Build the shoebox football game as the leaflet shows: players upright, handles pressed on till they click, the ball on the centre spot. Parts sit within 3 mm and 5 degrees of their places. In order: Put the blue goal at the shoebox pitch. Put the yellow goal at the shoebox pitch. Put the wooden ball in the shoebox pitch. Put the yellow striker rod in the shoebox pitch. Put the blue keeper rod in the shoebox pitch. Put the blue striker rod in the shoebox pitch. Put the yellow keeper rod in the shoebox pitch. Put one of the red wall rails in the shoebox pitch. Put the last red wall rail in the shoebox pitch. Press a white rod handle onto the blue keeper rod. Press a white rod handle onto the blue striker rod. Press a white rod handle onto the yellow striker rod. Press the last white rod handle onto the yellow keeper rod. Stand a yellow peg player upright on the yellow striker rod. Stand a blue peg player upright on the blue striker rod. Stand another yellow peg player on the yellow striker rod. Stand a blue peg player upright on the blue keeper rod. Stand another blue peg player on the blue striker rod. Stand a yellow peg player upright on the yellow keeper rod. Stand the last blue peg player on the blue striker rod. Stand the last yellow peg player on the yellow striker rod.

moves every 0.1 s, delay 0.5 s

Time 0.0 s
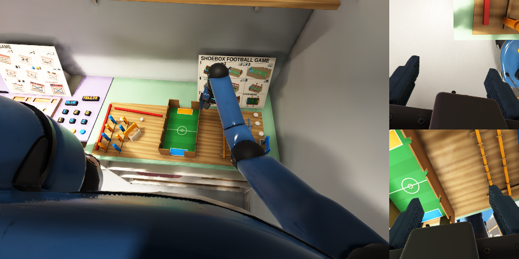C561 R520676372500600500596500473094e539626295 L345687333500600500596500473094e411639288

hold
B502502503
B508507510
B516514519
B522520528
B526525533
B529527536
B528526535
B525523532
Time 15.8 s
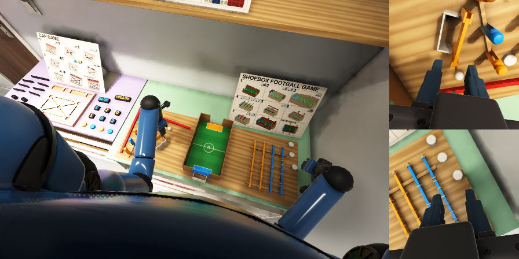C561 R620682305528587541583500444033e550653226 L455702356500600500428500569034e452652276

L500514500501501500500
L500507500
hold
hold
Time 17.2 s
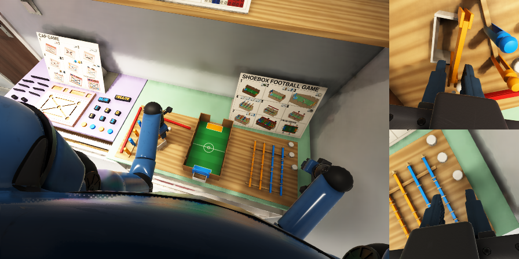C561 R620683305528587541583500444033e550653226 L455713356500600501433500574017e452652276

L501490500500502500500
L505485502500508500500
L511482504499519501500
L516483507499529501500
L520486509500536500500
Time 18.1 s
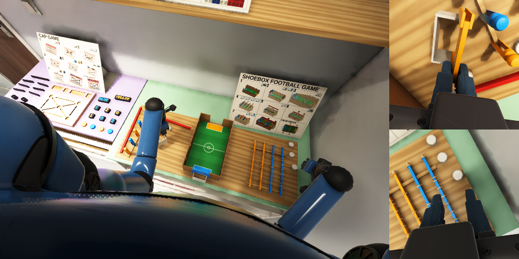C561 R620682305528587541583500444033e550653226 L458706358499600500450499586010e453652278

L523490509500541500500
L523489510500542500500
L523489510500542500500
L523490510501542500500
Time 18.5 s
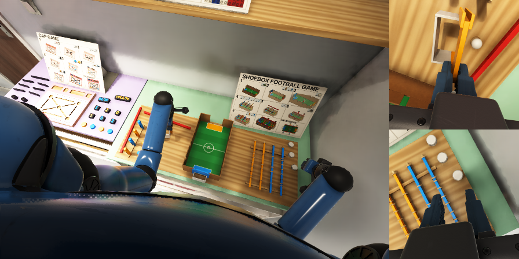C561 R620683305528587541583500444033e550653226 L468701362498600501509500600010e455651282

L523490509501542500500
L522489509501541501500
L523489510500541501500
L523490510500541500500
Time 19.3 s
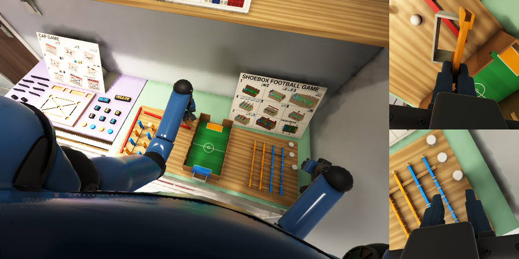C561 R620683305528587541583500444033e550653226 L488692371499600504598500519010e462647293

L523499509500541499500
L523499510501542500500
L523499509501542499500
L524500509500542499500
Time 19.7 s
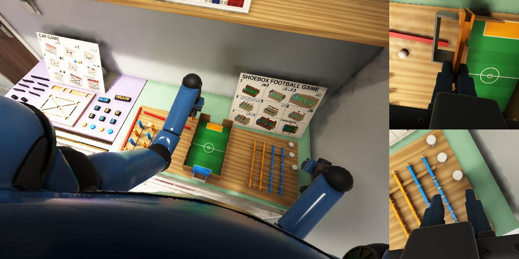C561 R620683305528587541583500444033e550653225 L499689375502600504590500456010e467643299

L523500509500541499500
L521501508501539499500
L517503506501533499500
L512504505500522500500
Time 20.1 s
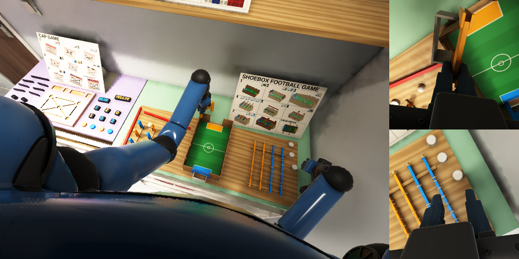C561 R620683305528587541583500444033e550653226 L509689379505600503546500411010e472639305

L506504502500512500500
L502501501
L500500499
hold
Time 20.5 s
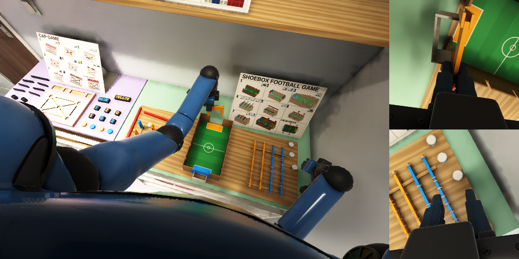C561 R620683305528587541583500444033e549653225 L519689383507600499487500401010e477633312

hold
L500502500500501500500
L500505500
L499505500
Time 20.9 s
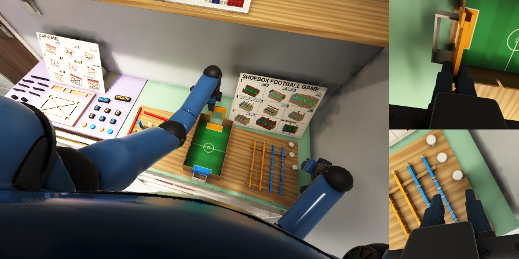C561 R620683305528587541583500444033e549653225 L521691384506600498471500404010e480630314

L499504500
L499503500501500502500
L500501500501500503500
L501500500501500504500
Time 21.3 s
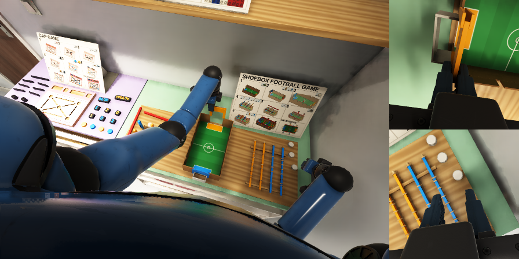C561 R620683305528587541583500444033e549653226 L521691384506600498471500404010e480630315

L502500499501500504500
L502500499501500503500
hold
hold
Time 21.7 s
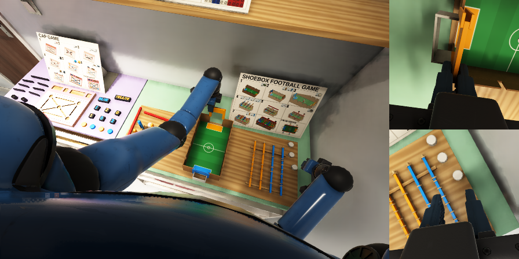C561 R620682305528587541583500444033e550653226 L521693384505600499471500404010e480630314

hold
L499504500
L499510500
L500517500
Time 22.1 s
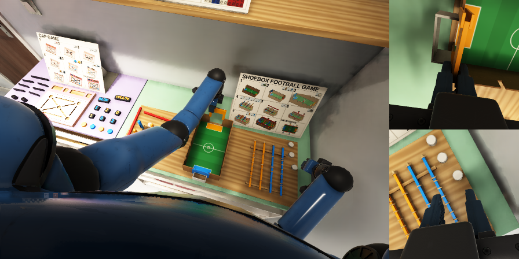C561 R620683305528587541583500444033e549653225 L522693384500600500471500404010e482629314

L500522500
L500525499
L500524499
L501522500
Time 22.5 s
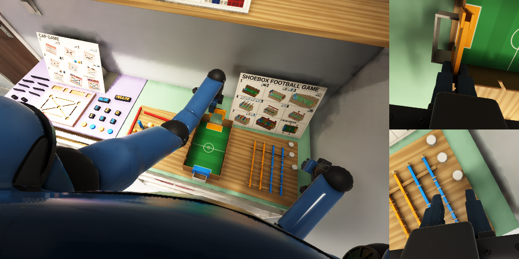C561 R620683305528587541583500444033e550653226 L521695384500600500471500404010e482629315

L501518500
L500512500
L500506500
L500502500
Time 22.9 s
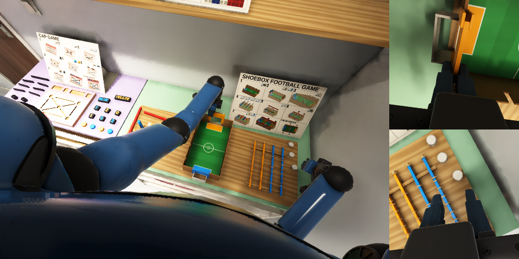C561 R620683305528587541583500444033e549653225 L521705384500600500471500404010e483627316

hold
hold
L500500500500500500522
hold
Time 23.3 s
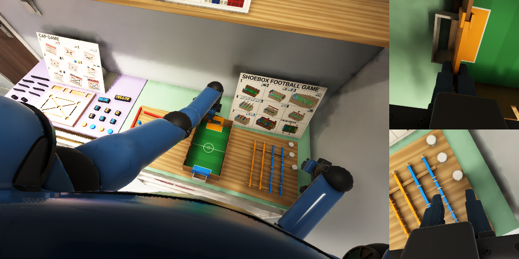C561 R620683305528587541583500444033e549653225 L522712384500600500471500404010e485623319

hold
hold
hold
hold
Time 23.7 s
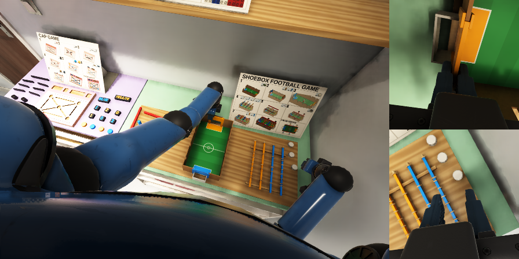C561 R620683305528587541583500444033e550653226 L522712384500600500471500404010e485623320

hold
hold
L500496500
L499488500
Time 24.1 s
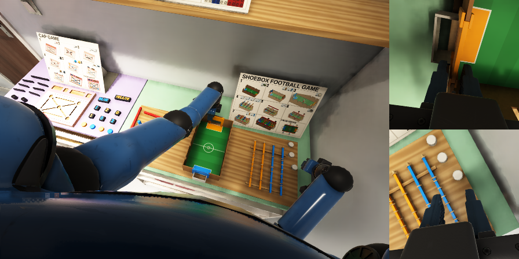C561 R620683305528587541583500444033e549653226 L522712384500600500471500404028e485622320

L492482498500495500500
L481478496500486500500
L468482494500475500500
L454490492500465500500
L446498490499459500500
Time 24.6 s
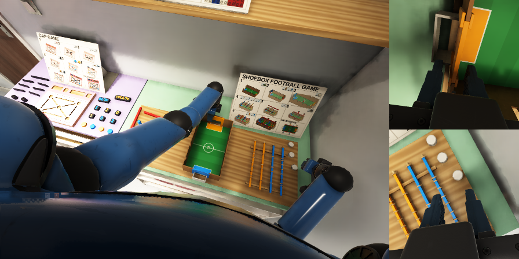C561 R620683305528587541583500444033e549653226 L522712384500600500471500404032e485623319

L443503490499457500500
L443509490500457500500
L444514490500457500500
L445518490499458500500
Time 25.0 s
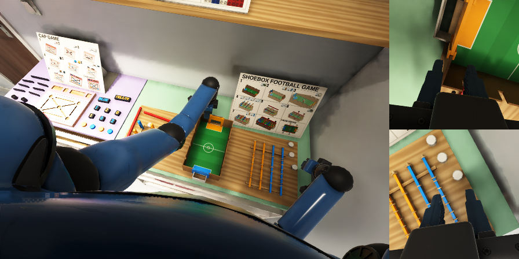C561 R620683305528587541583500444033e549653226 L514703383500600501491501400032e477633312

L446520490500459501500
L454518492500465501500
L467513494500474500500
L480508497500485500500
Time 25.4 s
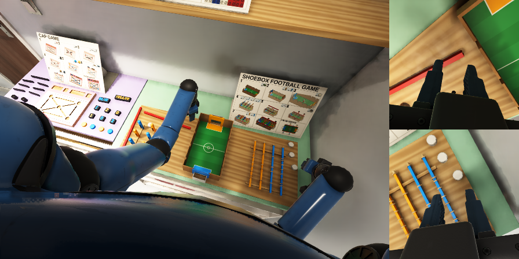C561 R620682305528587541583500444033e550653226 L490704378500600501552500415032e465642302

L492503498500494501500
hold
hold
hold
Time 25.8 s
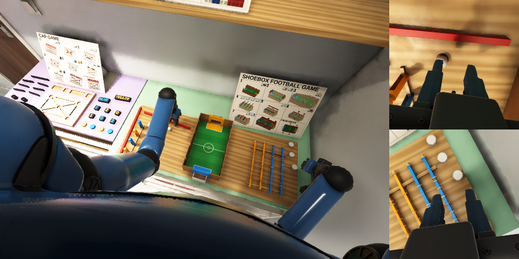C561 R620682305528587541583500444033e550653226 L467712374500600500592500460032e456646295

L500500500500500500512
hold
hold
hold
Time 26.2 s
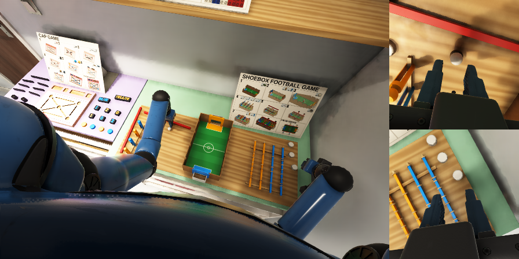C561 R620683305528587541583500444033e550653226 L462714373500600500596500474032e454647294

hold
hold
L501503500
L502509499
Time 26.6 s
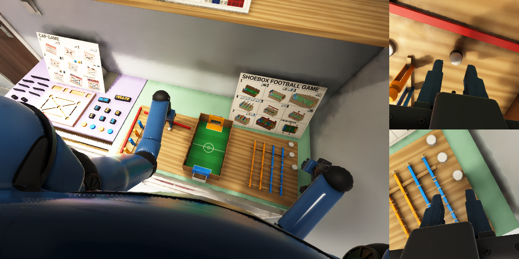C561 R620682305528587541583500444033e550653226 L462714373500600500596500474032e455647294

L502516498
L501522498
L501521499
L501515500
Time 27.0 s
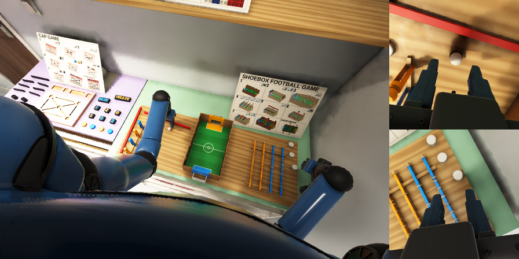C561 R620683305528587541583500444033e549653226 L462715373500600500596500474044e454647294

L500508500
hold
hold
hold
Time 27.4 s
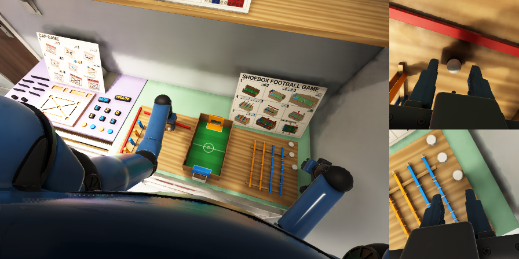C561 R620683305528587541583500444033e550653226 L463722373500600500596500474044e455647295

L500500500500500500460
L500500500500500500460
L500500500500500500460
L500500500500500500461
hold
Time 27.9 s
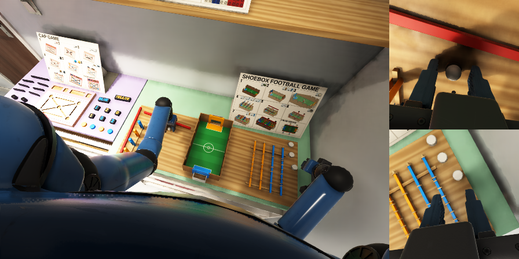C561 R620683305528587541583500444033e550653226 L463726373500600500596500474044e455646296

hold
L500498500
L501493499
L503486498
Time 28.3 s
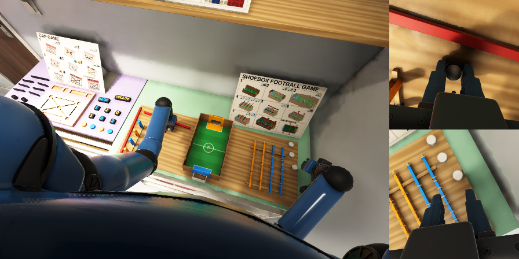C561 R620683305528587541583500444033e550653225 L463726373500600500596500474021e455646296

L510477494
L520470489
L531469484500501500500
L540471479
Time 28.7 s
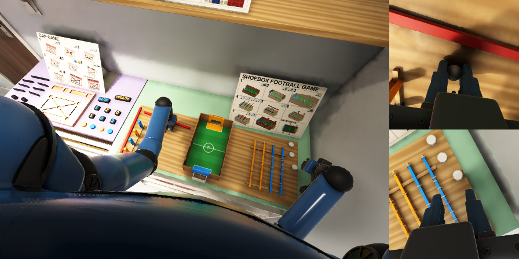C561 R620683305528587541583500444033e550653226 L463725373500600500596500473020e455646296

L544473477499501500500
L545476476
L546482475499501499500
L548490474
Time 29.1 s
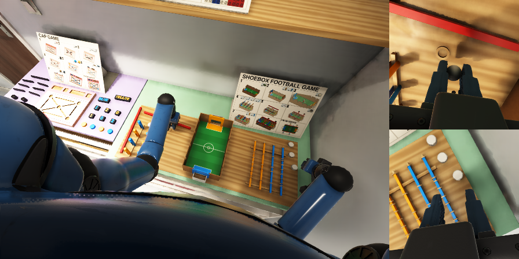C561 R620682305528587541583500444033e550653225 L469714369500600501596501473020e456648291

L548501475
L546512476
L541524479500501500500
L534531482
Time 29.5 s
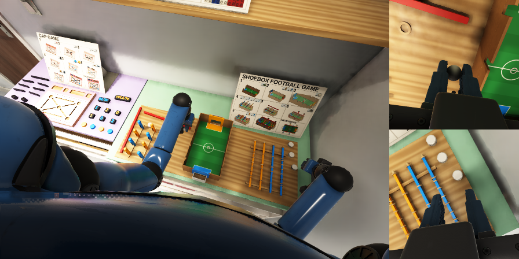C561 R620683305528587541583500444033e549653226 L488703360499600501596501472020e460650285

L524528487
L515520492
L507510496
hold
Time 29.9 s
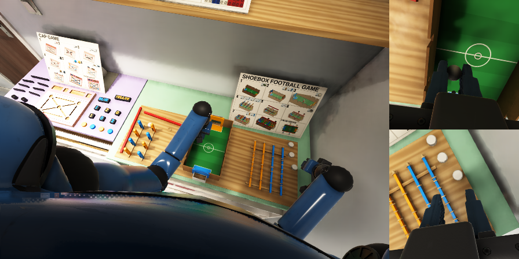C561 R620682305528587541583500444033e550653226 L509705349499600500596501471020e465650282

hold
hold
L501505500
L501510500
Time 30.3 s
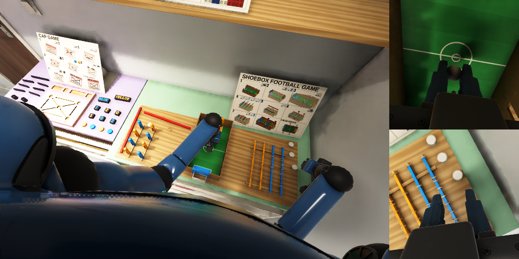C561 R620683305528587541583500444033e549653225 L518716344499600500596501471020e468649282

L501515500
L501518500500500499500
L500514500
L500508500
L500503500
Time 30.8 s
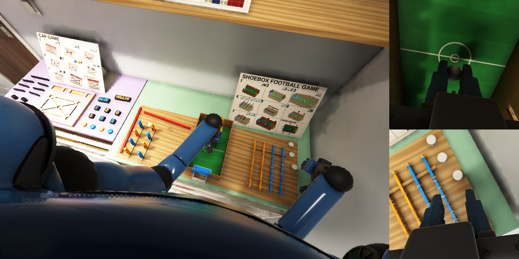C561 R620683305528587541583500444033e550653226 L518717344500600500596501471020e469649282

L500501500
hold
hold
R500500500501500500504 L500500499500500500520
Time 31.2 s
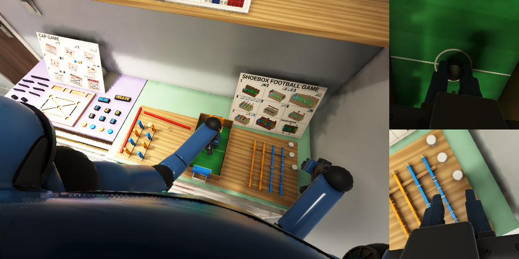C561 R620683305528587541583500444033e549653225 L519724344500600500596500471020e469649283

hold
hold
hold
hold
hold
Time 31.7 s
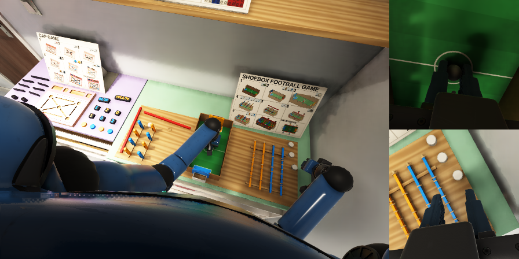C561 R620683305528587541583500444033e550653226 L519725344500600500596500471020e469649283

R498500500499500500500 L499498500
R490505503497498501500 L498491500
R479511508494496503500 L497482500
R465519513490493506500 L490468500501499500500
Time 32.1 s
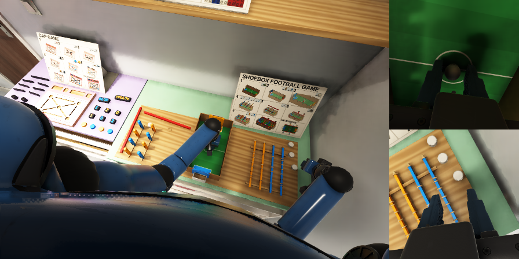C561 R620683305528586542583501444036e549653225 L519725344500600500596500471039e469649283

R453525516487490508500 L481458501502497500500
R447528517485489509500 L469459500504495499500
R446528518484489508500 L458465500505493499500
R447527518483489507500 L449475501505492499500
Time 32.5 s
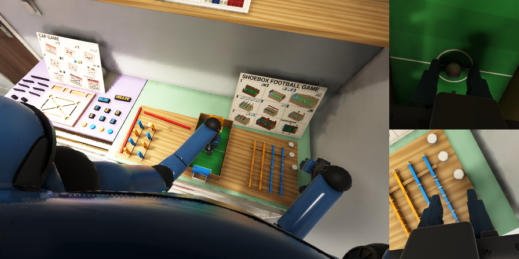C561 R618684305527587541584500445037e549653225 L518723344500600500596500471040e469649282

R450526516484490507500 L443484501506492499500
R461520513488492505500 L440490501507491500500
R473513509492494504500 L439491500507490500500
R487506504496497502500 L438490500507491500500
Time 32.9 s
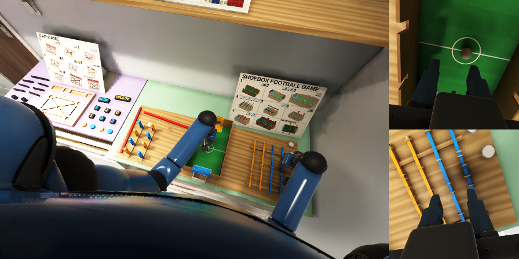C561 R599694312513596526590500457037e553653228 L510707344501600504597500475040e463651277

R496502501499499501500 L438490500507491500500
L439490500508490501500
R501499500 L438490500508490501500
L437490501507491501500
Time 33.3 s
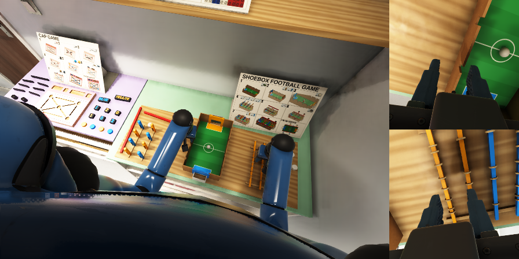C561 R578705318502600504596499471037e557653239 L486699344502599513599500487040e453653264

L437490501507491502500
L438490501507490502500
L437490500507490502500
L437490500507490503500
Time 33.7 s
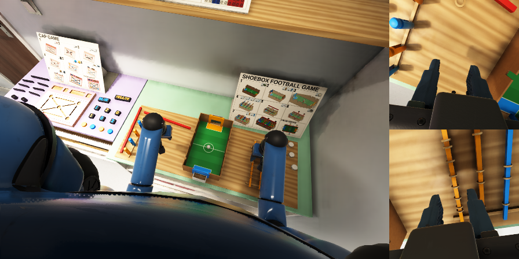C561 R575707320500600500596500474037e557653242 L460694344501597524600499501040e450653252

L437490500507490503500
L437490500507491503500
L440490500507491503500
L453492500505493503500
